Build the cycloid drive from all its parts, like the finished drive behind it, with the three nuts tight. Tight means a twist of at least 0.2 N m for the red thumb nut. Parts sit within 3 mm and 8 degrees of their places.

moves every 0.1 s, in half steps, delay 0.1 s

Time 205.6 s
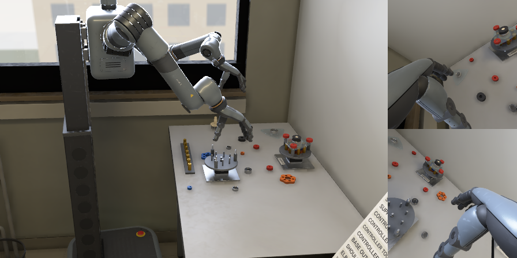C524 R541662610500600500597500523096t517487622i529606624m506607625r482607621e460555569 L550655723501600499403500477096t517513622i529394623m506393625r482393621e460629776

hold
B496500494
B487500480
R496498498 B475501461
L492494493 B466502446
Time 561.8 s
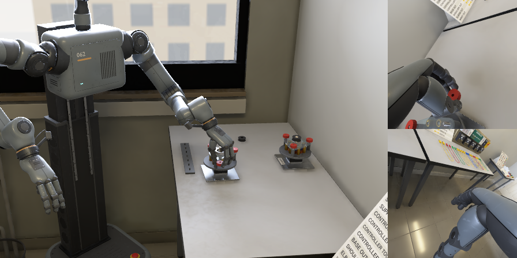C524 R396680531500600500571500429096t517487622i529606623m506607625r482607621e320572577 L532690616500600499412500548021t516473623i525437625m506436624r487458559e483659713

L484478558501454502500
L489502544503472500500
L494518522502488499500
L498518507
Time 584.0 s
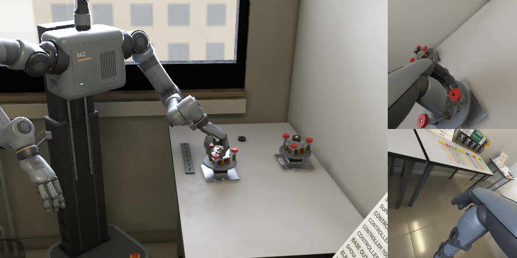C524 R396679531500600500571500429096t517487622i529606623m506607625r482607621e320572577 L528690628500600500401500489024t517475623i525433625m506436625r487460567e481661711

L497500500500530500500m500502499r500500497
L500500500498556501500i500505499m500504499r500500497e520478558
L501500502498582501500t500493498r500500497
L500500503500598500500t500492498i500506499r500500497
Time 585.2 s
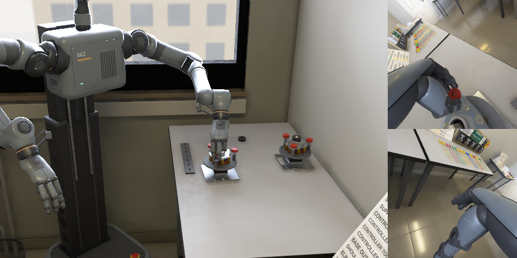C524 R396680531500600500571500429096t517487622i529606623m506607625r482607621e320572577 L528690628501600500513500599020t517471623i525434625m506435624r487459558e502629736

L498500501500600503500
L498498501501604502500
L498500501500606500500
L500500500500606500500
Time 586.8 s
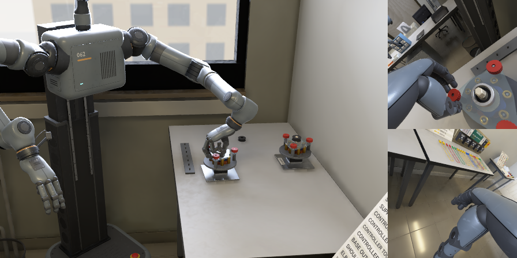C524 R396680531500600500571500429096t517487622i529606623m506607625r482607621e320572577 L528690628501600500597499522030t516477623i526429625m506431624r487458558e510628703

L498500501498390501500r500502506
L499498498497390500500r500501505
L499500498499392498500
L497500500498396501500
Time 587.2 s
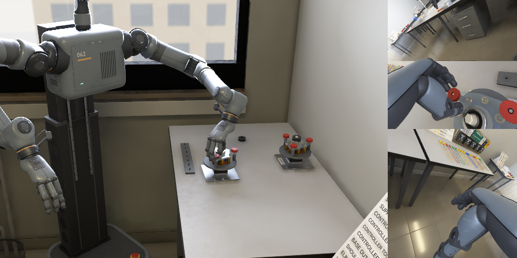C524 R396679531500600500571500429096t517487622i529606623m506607625r482607621e320572577 L528690628501600501551499586034t517478623i526428625m506428624r487460565e507629724

L497500500497398500500e464522561
L498498497497400500500
L496498495497398500500e446568522
L498498497497396500500
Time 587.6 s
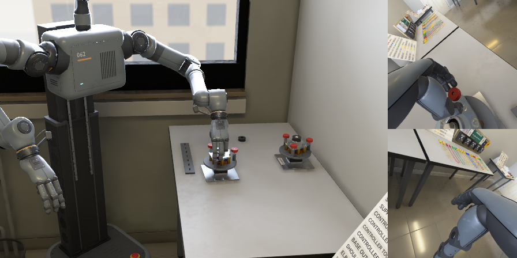C524 R396679531500600500571500429096t517487622i529606623m506607625r482607621e320572577 L528690628499600501479499598034t517479623i526428625m506428624r487460566e500633737

L500498497499392498500t500498500i500501500
L500500497500390497500t500494500i500503500m500502500r500500499
L500500497500390497500t500499500i500501500m500500501r500500501
L500500497500390497500t500494499i500503500m500503500r500500499
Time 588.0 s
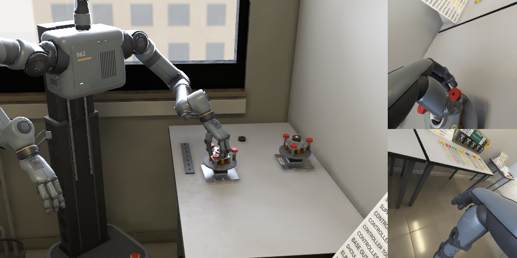C524 R396679531500600500571500429096t517487622i529606623m506607625r482607621e320572577 L528690628499600500415499553029t517475623i526430625m506429624r487460566e488650731

L498498497500406497500t500499500m500502500r500500501
L498498497502428499500t500500501i500505500m500505500
L499498498502456499500t500502500i500505500m500505500
L500500500502482499500t500502500i500505500m500505500
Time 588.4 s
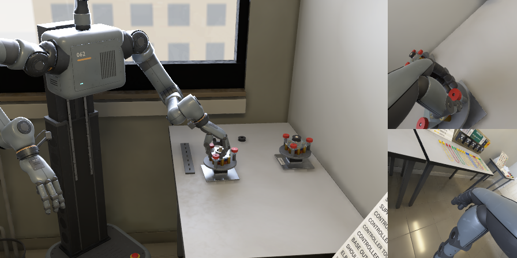C524 R396680531500600500571500429096t517487622i529606623m506607625r482607621e320572577 L528690628499600499400499494025t517475624i525434625m506433625r487460567e481660715

Li500499500m500505500e505498496
Li500499500m500505500
Lt500496499i500503499m500501499
Lt501491498i499506498m500503498r500499498
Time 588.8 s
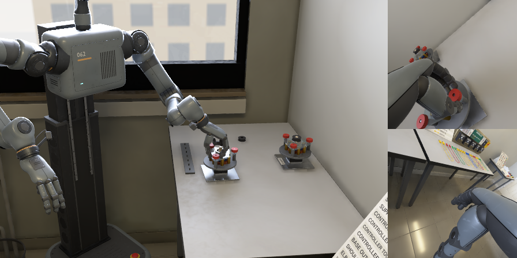C524 R396679531500600500571500429096t517487622i529606623m506607625r482607621e320572577 L529690628500600499400500490023t517475623i525434625m506437625r487460567e481660712

Lt501487497i499508498m500505497r500500497
L500498500500514500500t501491498m500505498r500500497
L500498500500538500500t501493499i500506499m500503499r500500497
L501500502498566501500r500500497
L501500502498588501500r500500497e529460584
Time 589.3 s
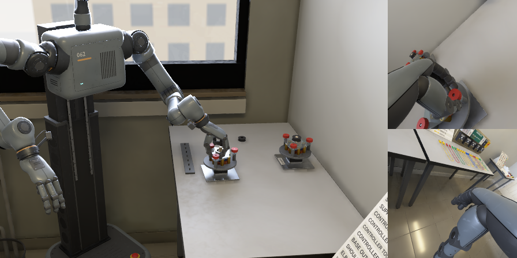C524 R396680531500600500571500429096t517487622i529606623m506607625r482607621e320572577 L529690628500600500400500503020t517473623i525436625m506437624r487460563e482659716

L498500501499600498500m500503499r500500497
L498500501499604498500t500491498m500504498r500500497
L498500501498606501500t500490498i499507498
L498500501500606503500t500489497m500505498r500499498
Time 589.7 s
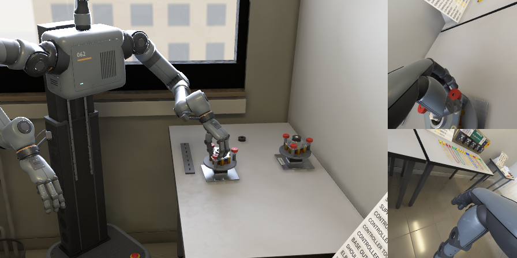C524 R396679531500600500571500429096t517487622i529606623m506607625r482607621e320572577 L528690628500600500426500567020t517473623i525436625m506437624r487460559e488649732

L498500501498602501500i499508498
L501500502498598501500t501490498r500499499
L501500502500598500500r500499499
L501500502501598502500
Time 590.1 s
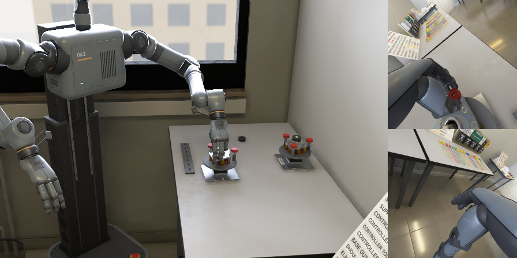C524 R396679531500600500571500429096t517487622i529606623m506607625r482607621e320572577 L528690628500600500493500600019t516472623i525436625m506437624r487459557e500632736

L501500502500600503500
L500500500500604503500
L498500501501606502500
L498500501501608502500
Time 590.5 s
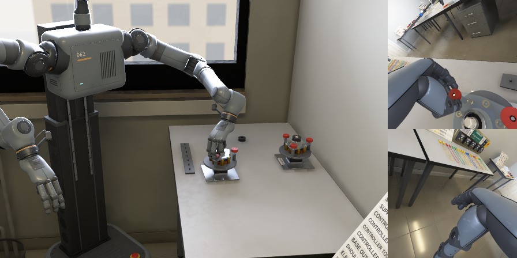C524 R396680531500600500571500429096t517487622i529606623m506607625r482607621e320572577 L528690628500600500562500579019t517472623i525436625m506437624r487458557e507629723

L498500501501608502500
L498500501500606500500
L498500501502598499500
L498498501502582499500
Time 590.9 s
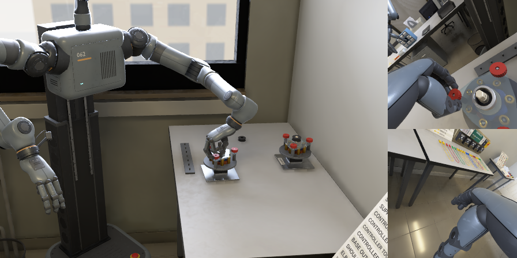C524 R396680531500600500571500429096t517487622i529606623m506607625r482607621e320572577 L528690628500600499599500511019t517473623i525436625m506437624r487458557e510628702

L498498501502558499500t501493498i500504499m500502499e501482456
L500500500502528499500t500499500i500501500m500501500
L501500502502502499500t499500500i500499500m500499500
L500500503500480500500t500501500i500499500m500498500
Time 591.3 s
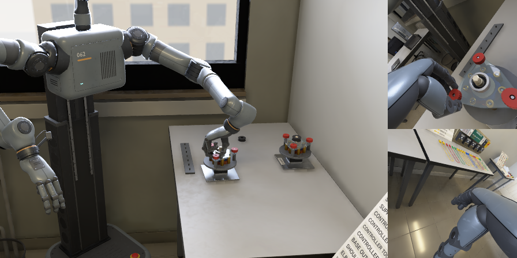C524 R396680531500600500571500429096t517487622i529606623m506607625r482607621e320572577 L528690628500600499595500468021t517473623i525436625m506437624r487458557e510625692

L501500502500456500500t500502500i500498500m500497500
L500500500500424500500t500502500i500497500m500497500
L500500500500400500500t500505500i501493500m500494500r500501503
L500500503498392501500t500504500m500494500r500501505e500504601
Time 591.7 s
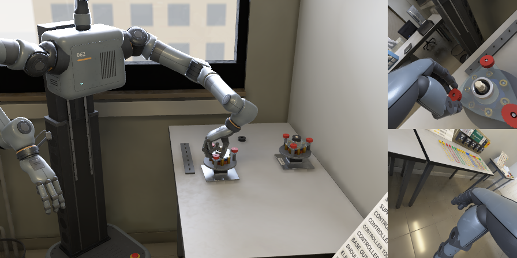C524 R396680531500600500571500429096t517487622i529606623m506607625r482607621e320572577 L528690628501600500600499500026t516476624i525433625m506434624r487458557e510627699

L500498503498392501500t500501500i500497500r500501505
L501498502498390501500r500501506
L500500500498392501500r500501505
L500500500499396498500
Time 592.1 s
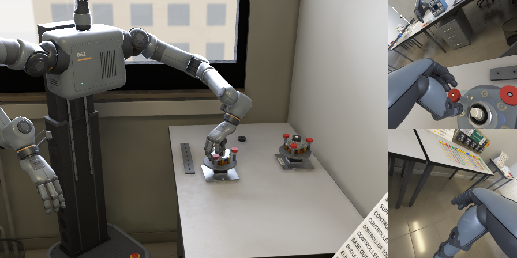C524 R396679531500600500571500429096t517487622i529606623m506607625r482607621e320572577 L528690628500600501570499572034t516479624i526428625m506428624r487459563e509627720

L497500500499400498500e474502571
L496500498497402500500r500500501e453548554
L498498497497402500500e441574538
L499498498497396500500
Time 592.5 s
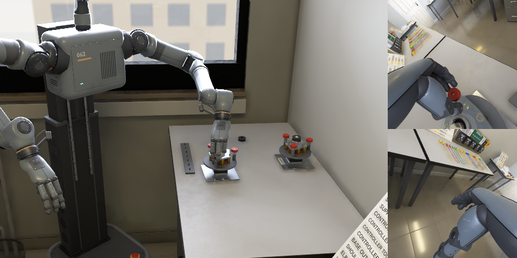C524 R396679531500600500571500429096t517487622i529606623m506607625r482607621e320572577 L528691628499600501502499600034t516478624i526428625m506428624r487460566e502630735

L499498498499392498500t500498500i500502500m500502500
L500500497500392497500t501496499i500503499
L502500496500390497500t500499500i500501500m500501500
L500500497500390497500
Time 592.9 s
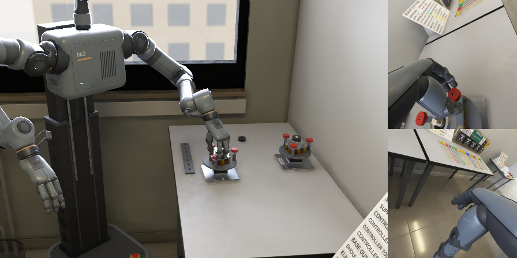C524 R396679531500600500571500429096t517487622i529606623m506607625r482607621e320572577 L528690628498600500431499573030t517477623i526430625m506430624r487460567e490647734

L499500498500392497500t500500501i500502500m500502500
L499498498503412498500t500496500i499506500m500505500
L499498498503436498500t500495500
L500498500502464499500t500495500i499506500m500505500
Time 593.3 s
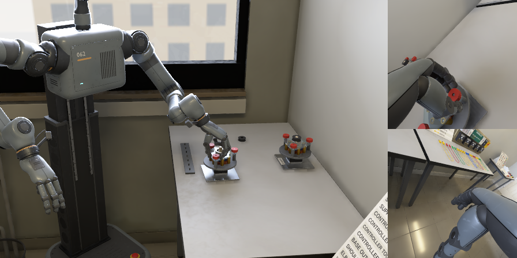C524 R396680531500600500571500429096t517487622i529606623m506607625r482607621e320572577 L528690628499600499400499506027t517475624i525432625m506432624r487460567e481659717

L498500501t501500500i500501500m500505500
Lt501497499i500503499m500501500
Lt501492498i500505499m500502499r500500498
L500500500500502500500t501487497i499508498m500504498r500500497
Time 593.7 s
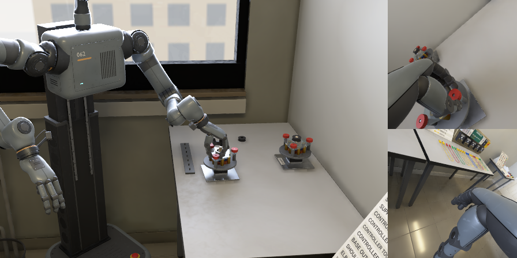C524 R396680531500600500571500429096t517487622i529606623m506607625r482607621e320572577 L528690628500600499400500490022t517474624i525435625m506436625r487460567e480661712

L500500500500522500500t501487497m500505498r500500497e513492523
L500500500500546500500t501486497i499509498m500506498r500500497
L500500500500572500500r500500497
L500500500500592500500i499509497r500500497
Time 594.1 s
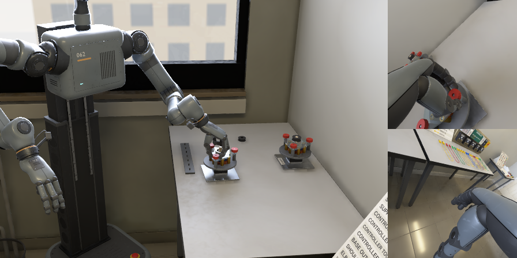C524 R396680531500600500571500429096t517487622i529606623m506607625r482607621e320572577 L528690628500600499400500507019t517472624i525436625m506436624r487460563e482659717

L498500501501604502500r500500497e539440583
L498500501500606503500
L498500501498606501500r500499498
L498500501498606501500
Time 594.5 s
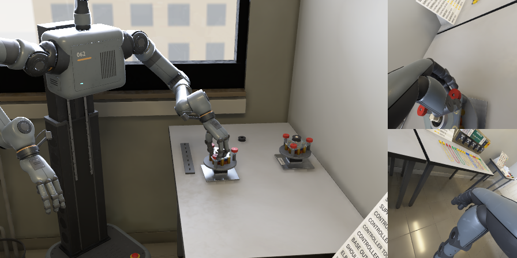C524 R396679531500600500571500429096t517487622i529606623m506607625r482607621e320572577 L528690628499600501430499571019t516472624i525436625m506436624r487460559e489648733

L498500501500602503500
L500502503500600503500r500499498
L501502502500600503500
L498500501500600503500e530486444
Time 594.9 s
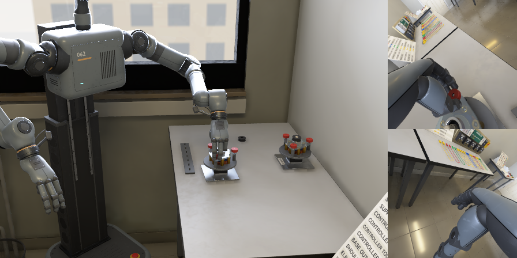C524 R396679531500600500571500429096t517487622i529606623m506607625r482607621e320572577 L528690628500600501499499600019t516472624i525436625m506436624r487459558e501631735

L498500501500602503500
L497500500500604503500
L497500500500606503500
L497500500501606502500
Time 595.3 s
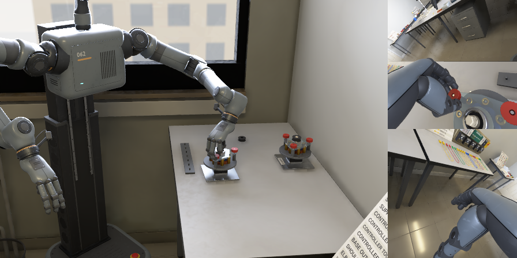C524 R396679531500600500571500429096t517487622i529606623m506607625r482607621e320572577 L528690628500600501568499574019t516472624i525436625m506436624r487458556e507630721

L497500500500606500500
L498500501500606500500
L498500501502592499500
L498500501502574499500t502487496i499506498m500504498r500499500e502482438
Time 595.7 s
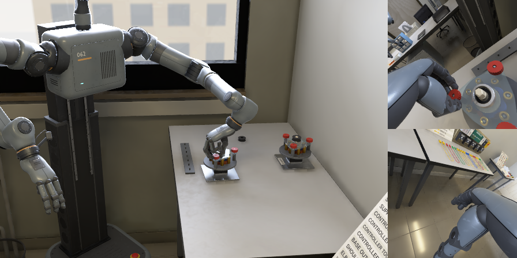C524 R396680531500600500571500429096t517487622i529606623m506607625r482607621e320572577 L528690628500600500600500504019t516472624i525437625m506437624r487458556e510628700

L498500501502546499500t501494498i500503499m500502499
Lt499500500i500499500m500499500r500501500
L498498501502492499500t499501500i500499500r500501500
L498500501502472499500t500501500i500498500m500498500
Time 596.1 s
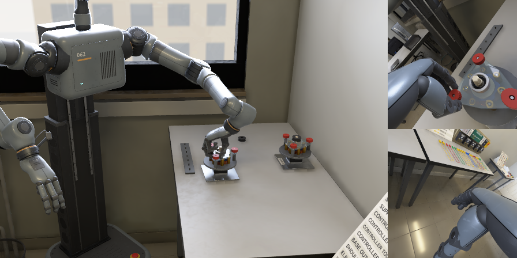C524 R396680531500600500571500429096t517487622i529606623m506607625r482607621e320572577 L528690628500600500595500468021t517474624i525436625m506437624r486458556e510626692

L500500500502442499500t500501500i500497500m500497500
L500500500499412498500t500502500i500496500m500495500e506508574
L501500502499396498500t501505499i501494500m500493500r500501504
L501500502500392500500r500502506
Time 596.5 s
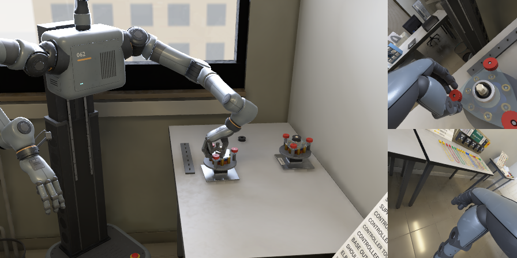C524 R396680531500600500571500429096t517487622i529606623m506607625r482607621e320572577 L528690628500600501600499508027t516477624i525433625m506433624r487458556e510627701

L501500502497390500500t501501500r500502506e489500607
L500498500497390500500r500500506
L500498500499392498500
L500500500499396498500t500499500
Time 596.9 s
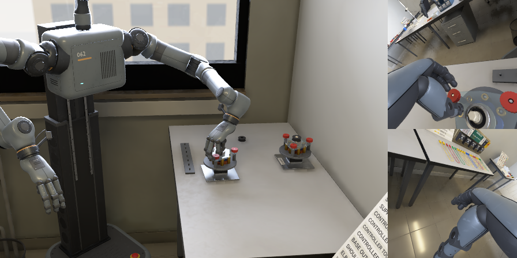C524 R396679531500600500571500429096t517487622i529606623m506607625r482607621e320572577 L528690628500600502564499577035t517480624i526428625m506428624r487460564e508627722

L499500498496402498500r500500501e469514564
L499498498496404498500r500500501e459540549
L499498498499402498500
L499498496498398497500
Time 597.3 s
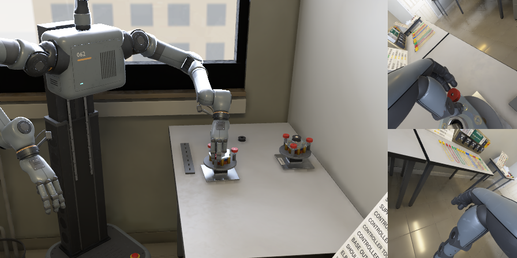C524 R396680531500600500571500429096t517487622i529606623m506607625r482607621e320572577 L528691628499600502495498600034t517479624i526428625m506428624r487460566e502630736

L499498496498394497500t500499500
L500498497499390496500t500495499i500502500m500501500r500500499
L502498499500390497500t500498500m500502500r500500501
L500498497500390497500t500496500i500502500r500500499
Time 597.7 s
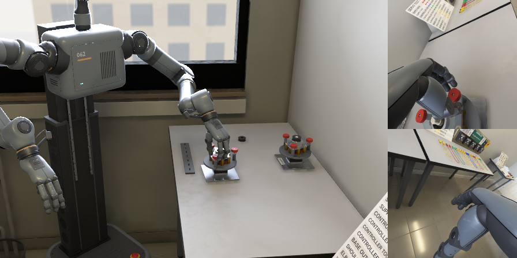C524 R396679531500600500571500429096t517487622i529606623m506607625r482607621e320571577 L528691628499600500427499568033t517477623i526429625m506428624r487460567e491646733

L500498497502398496500t500501500m500500501r500500499
L499498498502418496500t500496500i500505500m500504500r500500501
L499498498502444496500t500496500m500505500r500500501
L500498500500472497500i500505500m500505500
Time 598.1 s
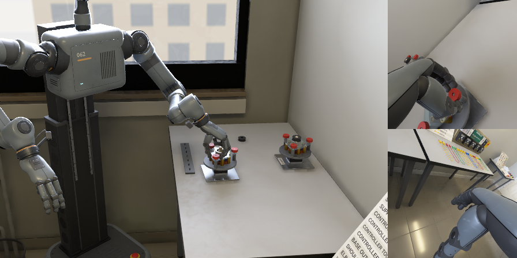C524 R396680531500600500571500429096t517487622i529606623m506607625r482607621e320572577 L528691628499600500400499503028t517475623i525432625m506430625r487460566e484658716

Lt500499500i500499500m500505500
Lt500498499i500502499m500501499
Lt501492498i500505498m500502498r500500498
L500500500500506500500t501491498r500500497
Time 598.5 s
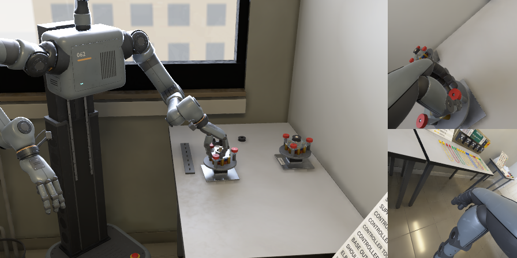C524 R396679531500600500571500429096t517487622i529606623m506607625r482607621e320572577 L528690628500600500400500490023t517473624i525433625m506435625r487460567e483659712

L500498500500528500500t500492498m500503499r500500497
L500498500500554500500r500500497e522476554
L500498503500580500500i500505499r500500497
L500498503500596500500t501491498m500503499r500500497
